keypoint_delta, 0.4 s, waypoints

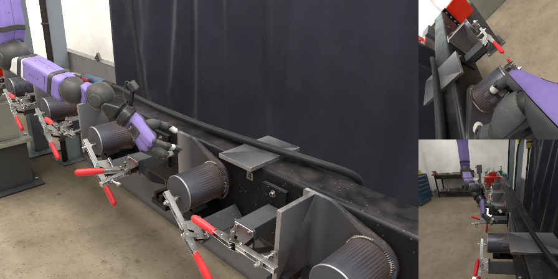R -95 431 1049, 83 35 44, 19 55 -81, 47, tips 15 16 122, 21 79 123, 4 78 123, -12 78 120, -28 83 106. Base. Camera 1436, 0 38 93, 100 0 0

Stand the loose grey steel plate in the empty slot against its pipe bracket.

R532464426517442483506472525t500504499i500496499m500497499r500499500l500495501 B500500500
